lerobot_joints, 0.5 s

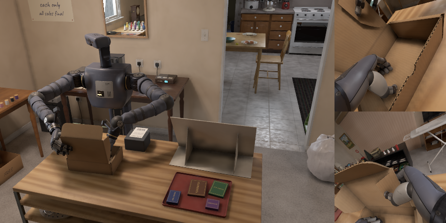R joints 85 21 -90 71 60 -18 102, 722 68 163, 13 90 -41, 99 -14 1, 4, tips 15 31 123, 18 50 124, 4 49 125, -12 65 121, -27 49 110. L joints 83 48 -91 95 71 -49 23, 608 177 17, 1 0 -100, -86 50 -1, 42, tips 13 -18 123, 20 -75 125, 4 -74 125, -12 -76 122, -28 -77 109. Torso joints 650. Base. Camera 1845 807 945, -88 -20 -43, -21 98 -3
{"right_j1.pos": 85.0, "right_j2.pos": 21.0, "right_j3.pos": -89.9, "right_j4.pos": 71.2, "right_j5.pos": 60.2, "right_j6.pos": -17.6, "right_j7.pos": 102.3, "right_grip.pos": 4, "right_thumb_x.pos": 15.5, "right_thumb_y.pos": 30.6, "right_thumb_z.pos": 123.3, "right_index_x.pos": 17.9, "right_index_y.pos": 50.0, "right_index_z.pos": 123.8, "right_middle_x.pos": 4.2, "right_middle_y.pos": 48.5, "right_middle_z.pos": 124.8, "right_ring_x.pos": -12.3, "right_ring_y.pos": 65.3, "right_ring_z.pos": 120.7, "right_little_x.pos": -27.4, "right_little_y.pos": 49.4, "right_little_z.pos": 109.6, "left_j1.pos": 82.9, "left_j2.pos": 48.0, "left_j3.pos": -91.0, "left_j4.pos": 95.0, "left_j5.pos": 70.7, "left_j6.pos": -48.7, "left_j7.pos": 23.1, "left_grip.pos": 43, "left_thumb_x.pos": 12.8, "left_thumb_y.pos": -17.9, "left_thumb_z.pos": 123.1, "left_index_x.pos": 20.3, "left_index_y.pos": -75.0, "left_index_z.pos": 125.0, "left_middle_x.pos": 3.7, "left_middle_y.pos": -73.9, "left_middle_z.pos": 124.8, "left_ring_x.pos": -12.3, "left_ring_y.pos": -75.5, "left_ring_z.pos": 121.5, "left_little_x.pos": -27.7, "left_little_y.pos": -77.4, "left_little_z.pos": 109.5, "t1.pos": 650.4, "forward.pos": 0.0, "left.pos": 0.0, "turn_left.pos": 0.0}

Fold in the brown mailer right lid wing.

{"right_j1.pos": 88.1, "right_j2.pos": 25.2, "right_j3.pos": -92.1, "right_j4.pos": 77.5, "right_j5.pos": 61.1, "right_j6.pos": -21.6, "right_j7.pos": 102.6, "right_grip.pos": 6, "right_thumb_x.pos": 16.0, "right_thumb_y.pos": 28.4, "right_thumb_z.pos": 123.8, "right_index_x.pos": 18.6, "right_index_y.pos": 52.1, "right_index_z.pos": 124.2, "right_middle_x.pos": 3.8, "right_middle_y.pos": 49.9, "right_middle_z.pos": 125.4, "right_ring_x.pos": -12.3, "right_ring_y.pos": 66.7, "right_ring_z.pos": 120.7, "right_little_x.pos": -27.4, "right_little_y.pos": 51.4, "right_little_z.pos": 109.6, "left_j1.pos": 81.1, "left_j2.pos": 47.5, "left_j3.pos": -92.0, "left_j4.pos": 94.1, "left_j5.pos": 69.4, "left_j6.pos": -47.2, "left_j7.pos": 23.4, "left_grip.pos": 27, "left_thumb_x.pos": 15.8, "left_thumb_y.pos": -24.9, "left_thumb_z.pos": 123.1, "left_index_x.pos": 21.3, "left_index_y.pos": -71.0, "left_index_z.pos": 125.0, "left_middle_x.pos": 3.7, "left_middle_y.pos": -72.9, "left_middle_z.pos": 124.8, "left_ring_x.pos": -12.2, "left_ring_y.pos": -75.6, "left_ring_z.pos": 121.5, "left_little_x.pos": -27.0, "left_little_y.pos": -78.0, "left_little_z.pos": 108.8, "t1.pos": 649.8, "forward.pos": 0.0, "left.pos": 0.0, "turn_left.pos": 0.0}
